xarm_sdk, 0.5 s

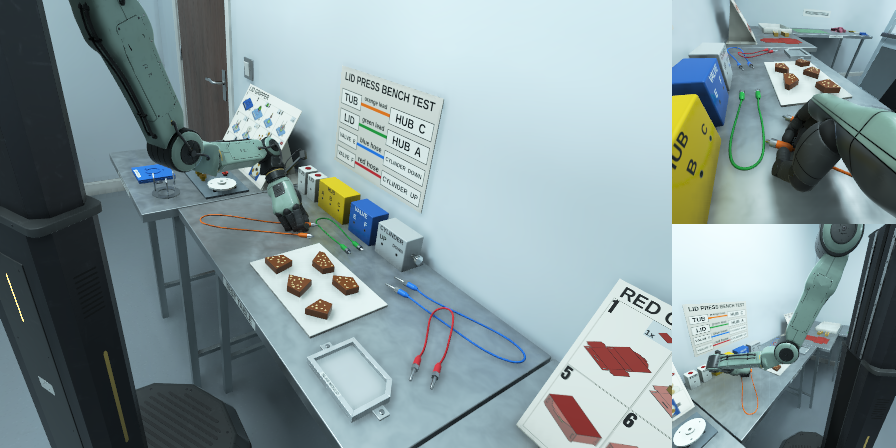R 504 -200 -2, 26 -44 -86, -86 -50 0, 2, tips 23 40 128, 24 69 130, 8 53 89, -13 48 79. Base. Camera -461 -766 641, 79 38 -49, 48 -88 8
arm.set_servo_cartesian([504.1, -199.9, -2.5, -179.9, -30.9, -59.7])
arm.set_gripper_position(12)
arm.move_thumb(22.9, 40.0, 127.8)
arm.move_index(24.4, 68.8, 130.2)
arm.move_middle(7.9, 52.6, 89.1)
arm.move_ring(-13.2, 48.4, 79.3)
base.move(0.0, 0.0, 0.0)

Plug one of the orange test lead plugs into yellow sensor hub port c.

arm.set_servo_cartesian([504.6, -201.4, 8.9, -179.8, -31.0, -59.2])
arm.set_gripper_position(0)
arm.move_thumb(23.2, 47.8, 124.9)
arm.move_index(25.6, 61.9, 127.2)
arm.move_middle(8.0, 52.1, 80.9)
arm.move_ring(-13.3, 48.5, 72.3)
